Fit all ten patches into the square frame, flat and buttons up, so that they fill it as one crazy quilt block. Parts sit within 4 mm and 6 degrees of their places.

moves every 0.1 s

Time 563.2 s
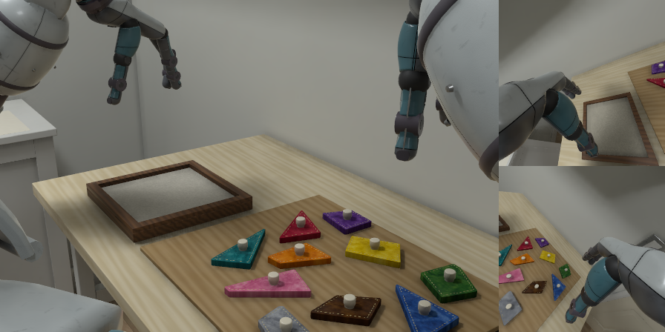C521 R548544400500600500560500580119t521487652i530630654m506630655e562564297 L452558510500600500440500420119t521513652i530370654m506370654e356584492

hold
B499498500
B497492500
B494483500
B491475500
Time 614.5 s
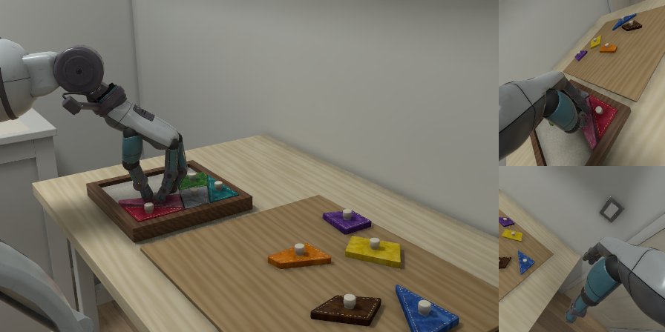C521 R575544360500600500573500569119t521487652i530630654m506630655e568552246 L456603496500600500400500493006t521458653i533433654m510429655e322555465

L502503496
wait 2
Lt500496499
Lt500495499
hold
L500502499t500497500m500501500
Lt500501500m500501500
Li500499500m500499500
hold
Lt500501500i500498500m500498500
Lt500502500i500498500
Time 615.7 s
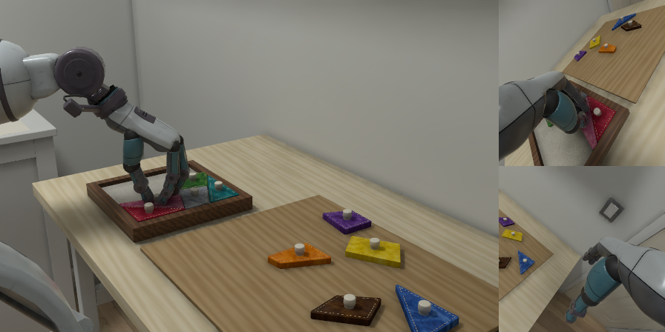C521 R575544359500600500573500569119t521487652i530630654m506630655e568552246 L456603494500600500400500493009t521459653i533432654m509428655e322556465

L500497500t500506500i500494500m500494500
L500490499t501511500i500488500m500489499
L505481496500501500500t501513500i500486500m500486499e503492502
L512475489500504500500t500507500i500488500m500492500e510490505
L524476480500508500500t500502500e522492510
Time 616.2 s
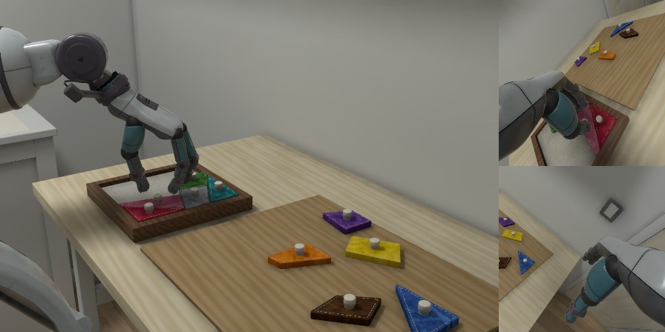C521 R575544360500600500573500569119t521487652i530630654m506630655e568552246 L459595492500600500400500496036t521471653i533417654m509414654e323553466

L537484470500513500500t500498500e533497514
L547494463500517500500e542501516
L552498460500519500500e551502517
L552500459500519500500e552503515
L552502458500518500500e555504513
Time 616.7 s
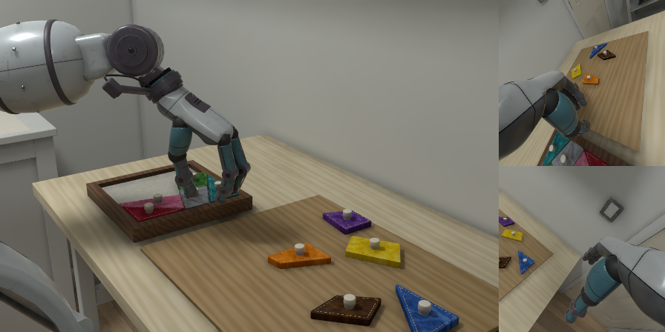C521 R575544360500600500573500569119t521487652i530630654m506630655e568552246 L480593474500600500403500523034t522469653i533415654m509414654e345553473

L552500458500518500500e556504510
L553501456499519500500e561504508
L553500455499519500500e563504505
L553501454500518500500e563504502
L552499455500518499500e565503498
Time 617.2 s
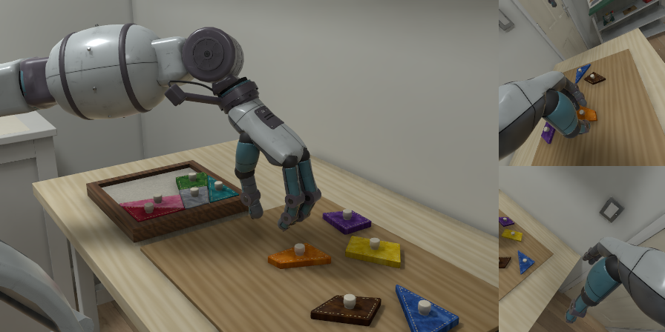C521 R575544360500600500573500569119t521487652i530630654m506630655e568552246 L510593450500600500417499556034t522469653i533415654m509414654e376555476

L552499455500519499500e566502494
L552498457500519499500e569503489
L552500458500518500500e570503485
L552501460500518500500e569502481
L551502459500518500500e568502477
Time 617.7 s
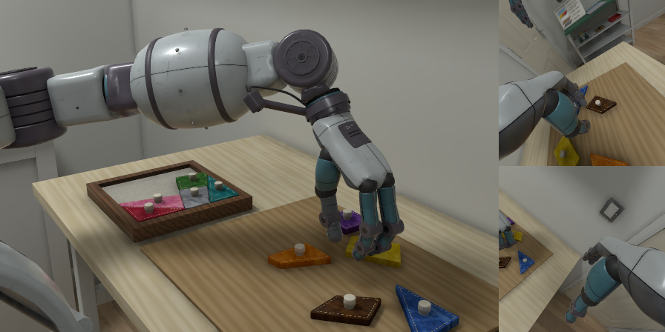C521 R575544360500600500573500569119t521487652i530630654m506630655e568552246 L536593428499600500440500580034t522469653i533415654m509414654e411556470

L548502461500518499500e564501474
L544504464500516499500e558502472
L536508472501513499500e545502475
L525513479501509500500
L515514488501505500500
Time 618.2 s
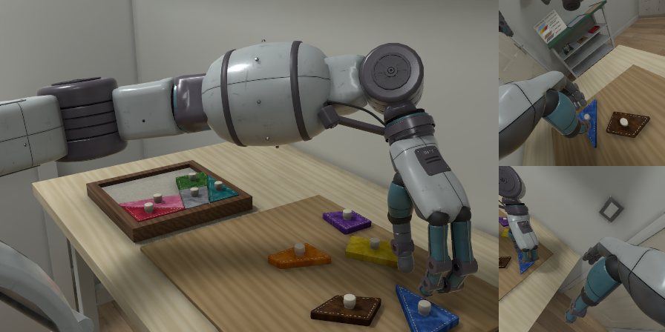C521 R575544359500600500573500569119t521487652i530630654m506630655e568552246 L554597413499600500460500592034t522469653i533415654m509414654e438557457

L507510494500502499500
L502505498
hold
L500501500500500500500
hold
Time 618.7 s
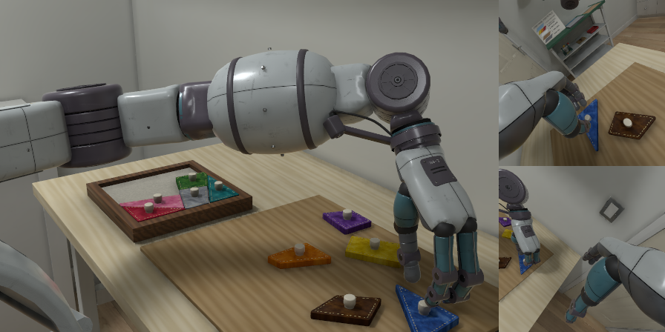C521 R575544360500600500573500569119t521487652i530630654m506630655e568552246 L555599412500600500461500592034t522469653i533415654m509414654e440559456

hold
L500503500t500499500m500502500
L500506500t500496500i500504500m500505500
L499512500
L499514500t500496500m500505500
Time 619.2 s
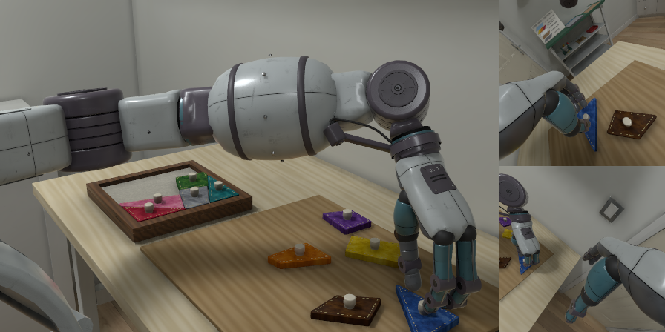C521 R575544359500600501573500569119t521487652i530630654m506630655e568552246 L555602412500600500461500592027t522466653i533418654m509419654e440561456

L500514500t500497500i500504500m500505500
L500510500t500497500m500505500
L500506500t500497500i500504500m500505500
Lt499496500i500504500m500505500
Li500504500m500505500
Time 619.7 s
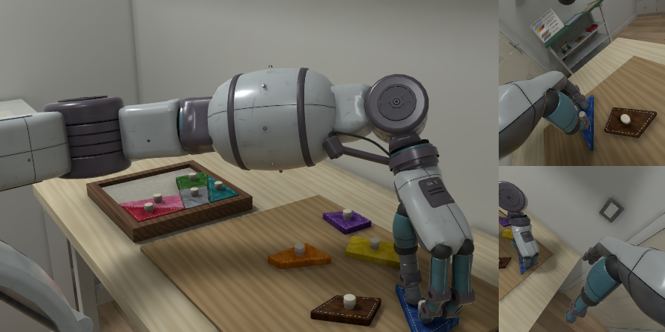C521 R575544360500600500573500569119t521487652i530630654m506630655e568552246 L555606412500600500461500592016t521461653i533424654m509426655e439563455

Lt500496500i500504500m500505500
Lt500496500i500504500m500505500
Lt500496500i500504500m500506500
Lt500501500i500504500m500500499
Li500504500
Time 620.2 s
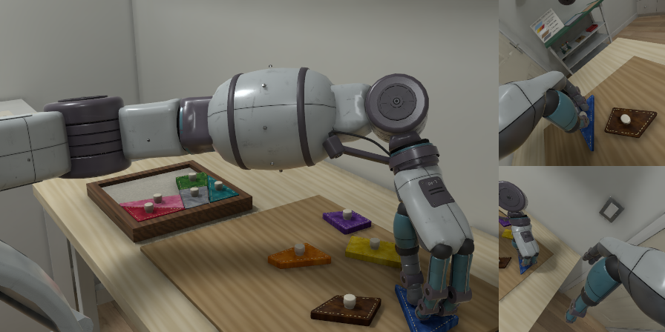C521 R575544360500600500573500569119t521487652i530630654m506630655e568552246 L555606412500600500461500592009t521459654i533429654m510431655e439563455

Li500504500m499499499
Li500504500
Lt500499500
Lt500495499i500500499m500501499
hold
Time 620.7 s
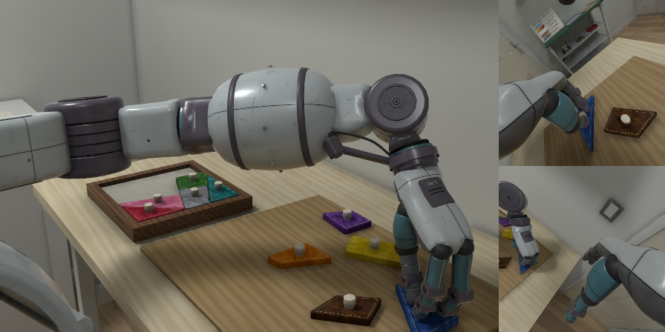C521 R575544360500600500573500569119t521487652i530630654m506630655e568552246 L555606412500600500461500592008t521459653i534433654m509430654e439563455

Li500500499m500502499
Li500502500m500502500
hold
hold
Lm500502499
L500499500
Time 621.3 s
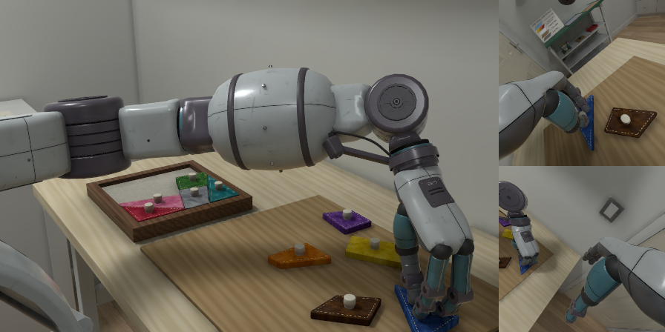C521 R575544360500600500573500569119t521487652i530630654m506630655e568552246 L555606412500600500461500592006t521458653i534433654m509430654e439563455

L500493500
L499485501e499489502
L495475505500496500500e492483507
L488469511500491500500e483482513
L475471522500483500500e462484523
